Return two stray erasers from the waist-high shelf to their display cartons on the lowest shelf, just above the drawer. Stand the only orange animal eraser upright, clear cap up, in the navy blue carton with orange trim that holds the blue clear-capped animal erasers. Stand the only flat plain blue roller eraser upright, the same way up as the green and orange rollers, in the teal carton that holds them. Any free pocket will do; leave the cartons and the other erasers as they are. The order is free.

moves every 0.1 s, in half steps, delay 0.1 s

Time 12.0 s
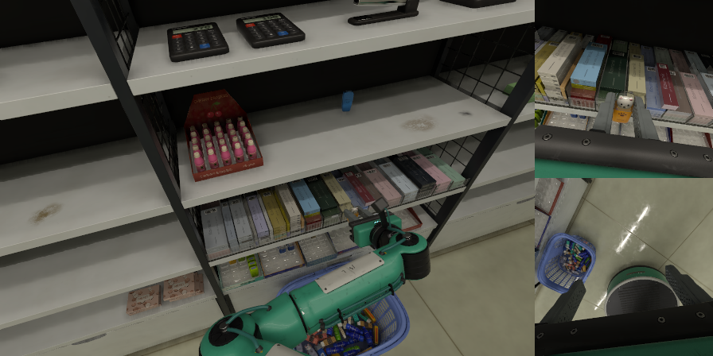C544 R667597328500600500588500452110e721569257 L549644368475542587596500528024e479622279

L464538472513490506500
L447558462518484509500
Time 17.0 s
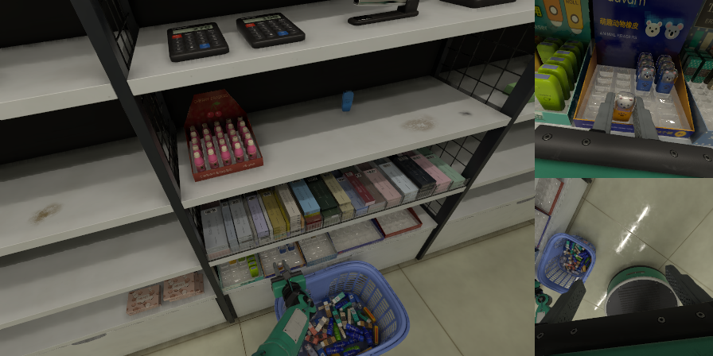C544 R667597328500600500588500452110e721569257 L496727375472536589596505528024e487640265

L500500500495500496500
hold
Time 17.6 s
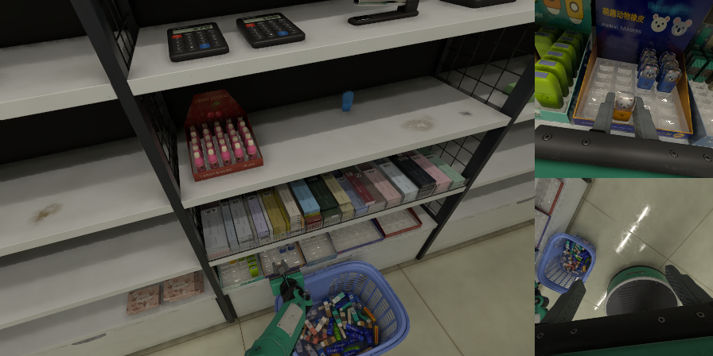C544 R667597328500600500588500452110e721569257 L495727375475543587596500528032e485638266

hold
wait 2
L501494494
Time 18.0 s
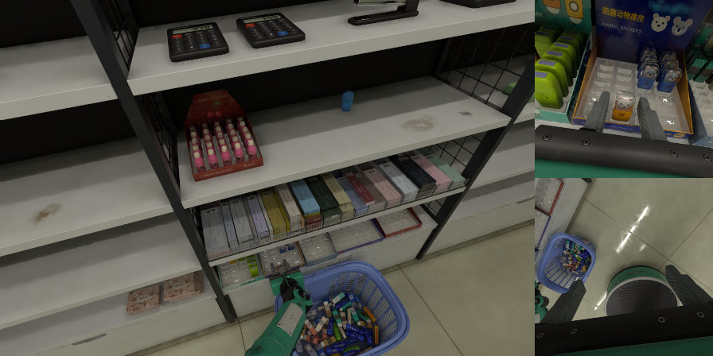C544 R667597328500600500588500452110e721569257 L495728375475543587596500528038e486638266

L506482474
L513468453
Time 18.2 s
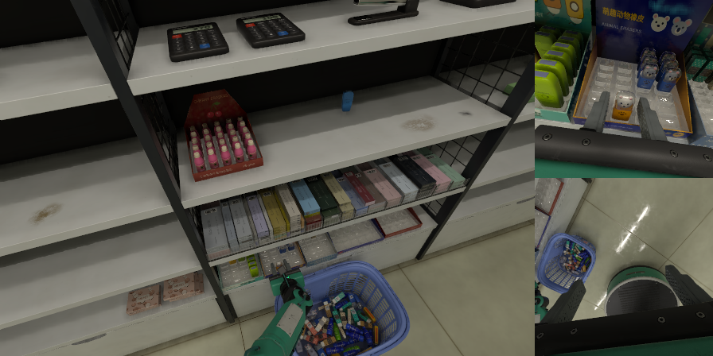C544 R667597328500600500588500452110e721569257 L496727374475543587596500528038e485638266

L523448442
L529432443
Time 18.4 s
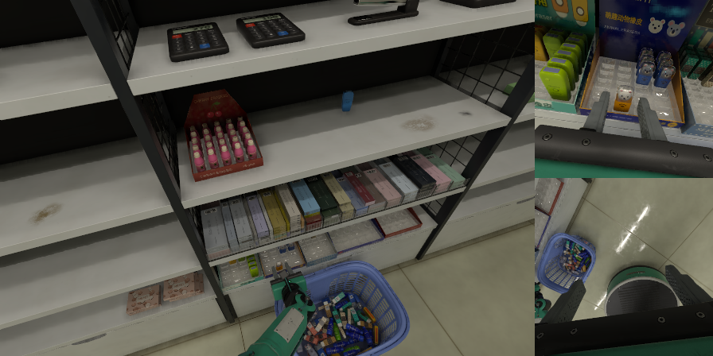C544 R667597328500600500588500452110e721569257 L498721367475543587596500528038e479632262

L536416446
L540406453502502501500
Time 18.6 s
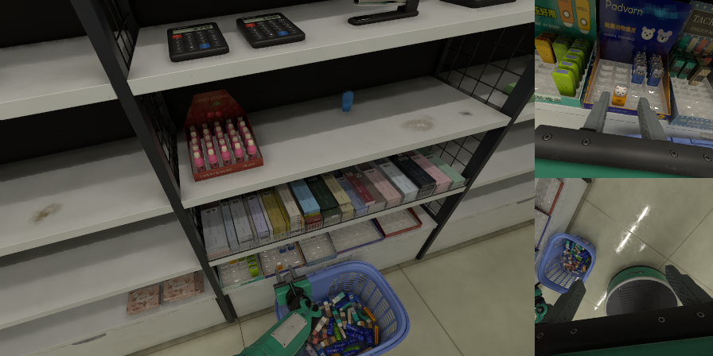C544 R667597328500600500588500452110e721569257 L502713361475543587596500528038e473625261

L542398467504504502500
L544392481504508500500
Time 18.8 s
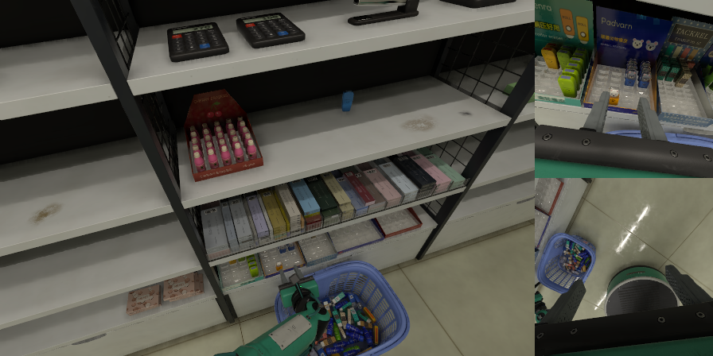C544 R667597328500600500588500452110e721569257 L505706357475543587596500527038e471621261

L549390499504510500500
L553388510504512500500
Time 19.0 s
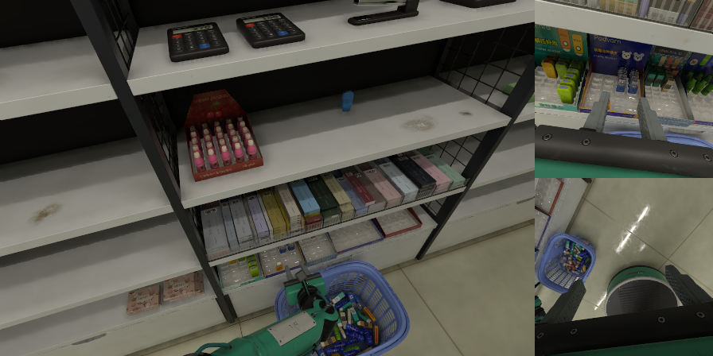C544 R667597328500600500588500452110e721569257 L510694356478541588597500524038e467613263

L551388513506512501500
L547388513506512501500
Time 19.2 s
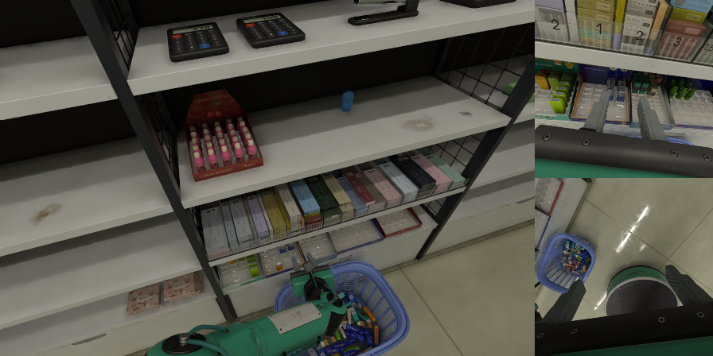C544 R667597328500600500588500452110e721569257 L517680358483540590598500519038e464600270

L545390512504510502500
L547390513504510502500
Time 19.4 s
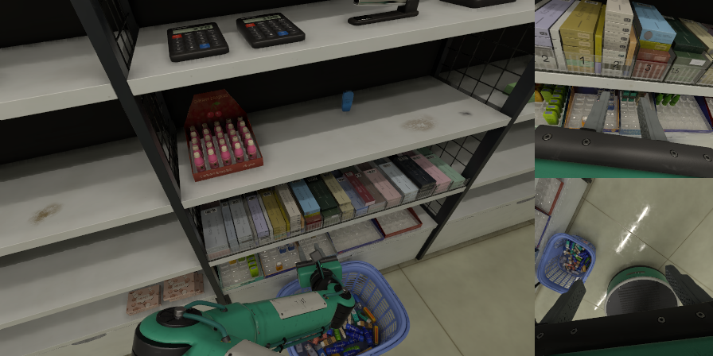C544 R667597328500600500588500452110e721569257 L520671359486538591599500515038e464595273

L549392514504510500500e539360596
L550392517504510500500e552358587
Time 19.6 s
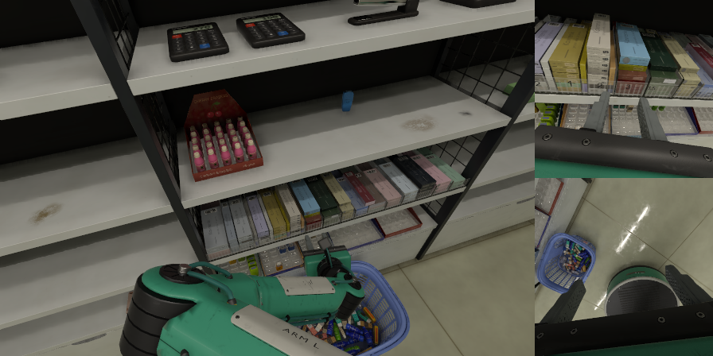C544 R667597328500600500588500452110e721569257 L526660360489537592599500512038e465582281

L550392515502506501500e548378558
L548394511500502500500
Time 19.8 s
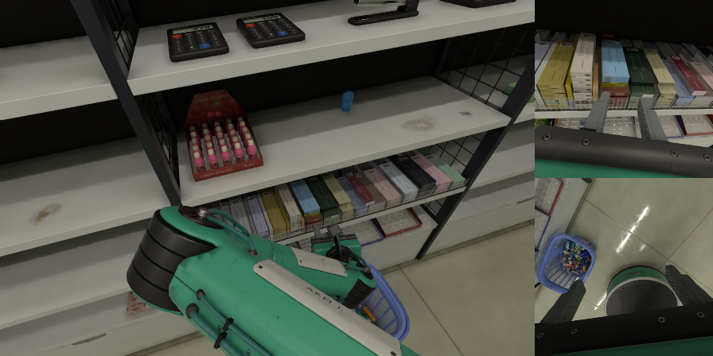C544 R667597328500600500588500452110e721569257 L531649362492536593600500508038e471566291

L552396511500502500500
L550394515
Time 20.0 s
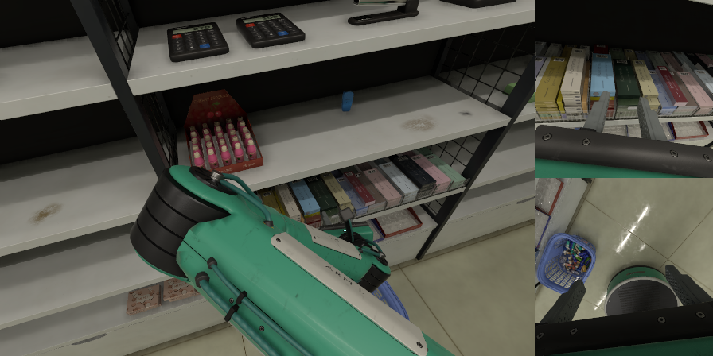C544 R667597328500600500588500452110e721569257 L536638363493537593600500508038e476554295

L552394516497500501500e534420507
L554398517496498500500e540422510
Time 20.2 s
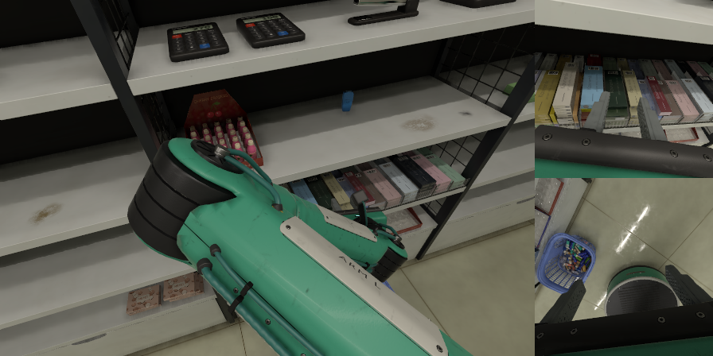C544 R667597328500600500588500452110e721569257 L542627365493537593600500507038e479546296

L557400516496496500500e543428507
L556402518496496500500e545430503
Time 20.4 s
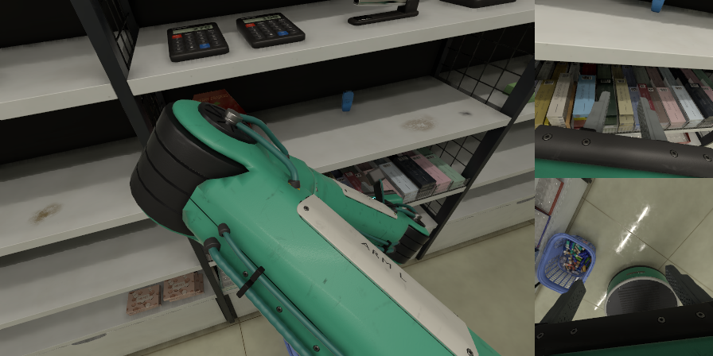C544 R667597328500600500588500452110e721569257 L548616367492539592600500508038e483537297

L553404529496496500500e547430500
L544410547496498498500e547436500
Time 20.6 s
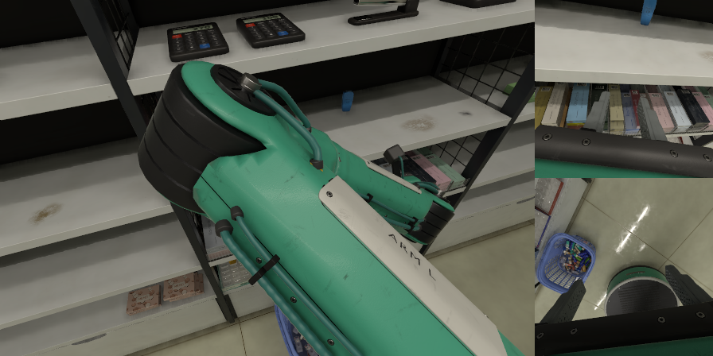C544 R667597328500600500588500452110e721569257 L555604371490541591599500510038e490525297

L528432571498502499500
L514450593498506499500
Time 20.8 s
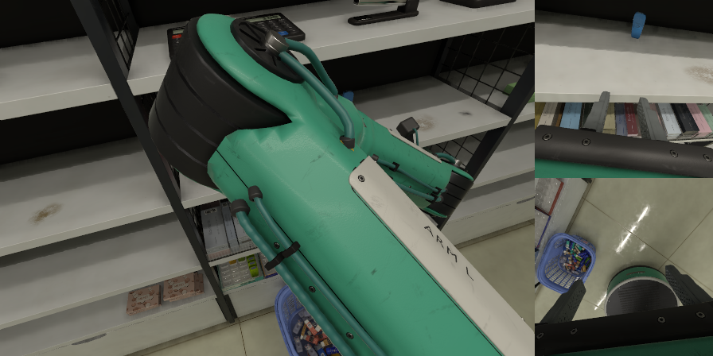C544 R667597328500600500588500452110e721569257 L558597376490542590599500510038e492522296

L500474602498508499500
L492488605500510500500
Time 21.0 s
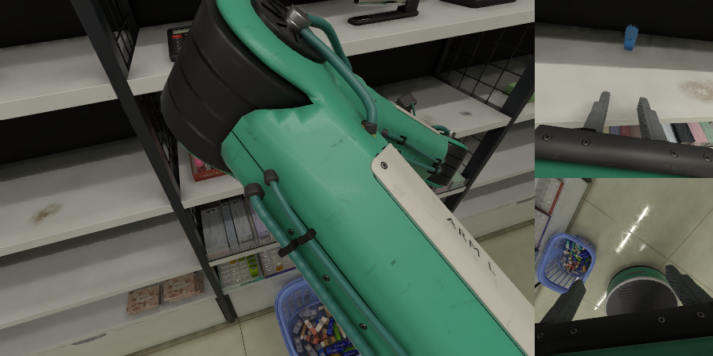C544 R667597328500600500588500452110e721569257 L559593386493543590600500508038e495519297

L485498606502510501500
L483500601502508501500
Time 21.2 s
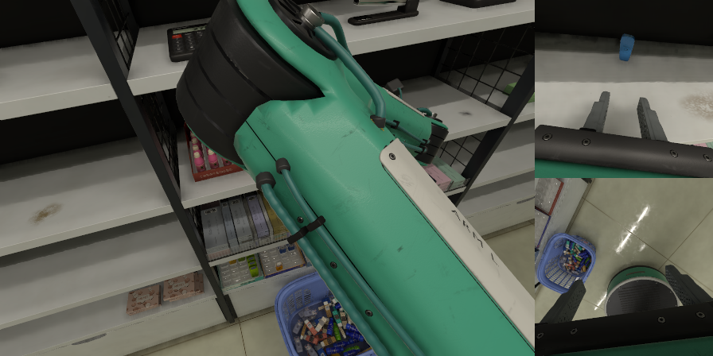C544 R667597328500600500588500452110e721569257 L558593398496543590600500505038e497519299

L484500581500508500500
L489500557
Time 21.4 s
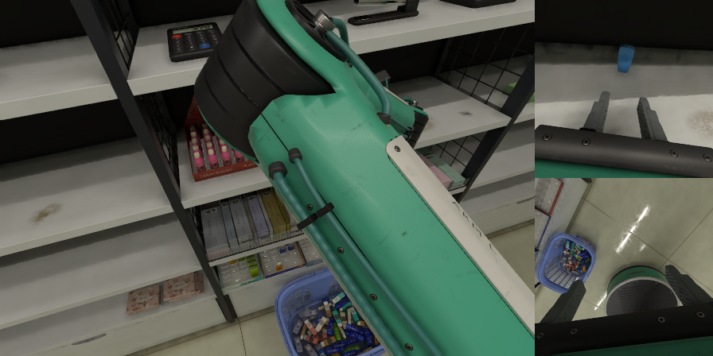C544 R667597328500600500588500452110e721569257 L556593410499543590600500501038e501521303

L492498527
L497498507502502501500
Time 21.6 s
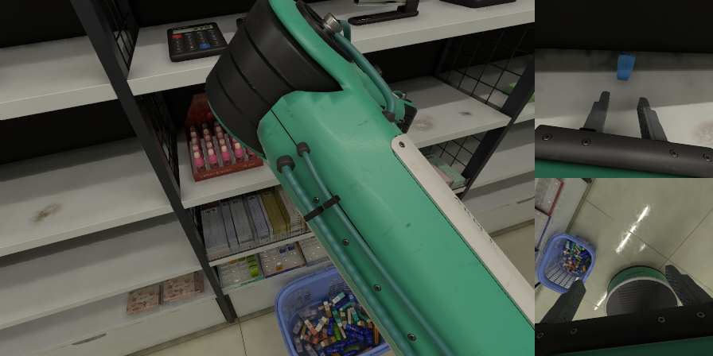C544 R667597328500600500588500452110e721569257 L555593414500543590600500501038e501521304

hold
hold
